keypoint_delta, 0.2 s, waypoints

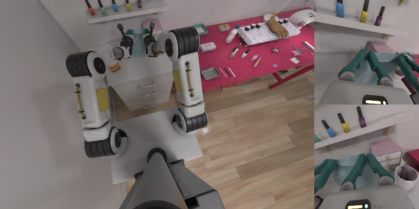R -70 468 696, -23 7 97, 97 0 23, 2. L -173 466 687, 6 6 100, 100 0 -6, 2. Camera 675, 0 93 36, 100 0 0

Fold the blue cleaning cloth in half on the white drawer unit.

R500500500504500501496500499 L500500500495500500504500500
